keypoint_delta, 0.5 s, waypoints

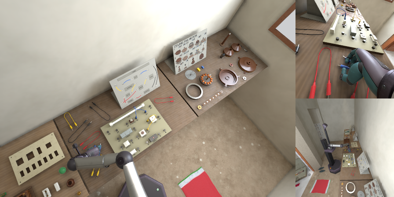R -288 1308 148, -13 93 36, 94 0 34, 9, tips 17 30 106, 18 64 107, 6 44 74, -10 40 66, -21 39 59. Base. Camera 1323, 8 91 40, 100 -9 0

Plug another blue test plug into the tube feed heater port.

R500514500499500498499500498t500500500i500500500m500500500r500500499l500500499 B500500500
